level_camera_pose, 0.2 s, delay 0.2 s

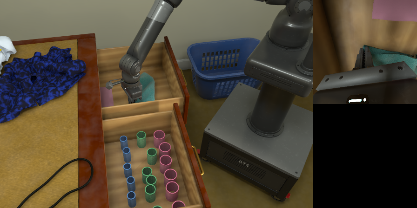R -109 952 891, -4 100 -2, -47 0 88, 4. Camera 977, 0 73 69, 100 0 0
R473738473496600498453500588004

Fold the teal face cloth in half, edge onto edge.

R473738473495600498452500588030
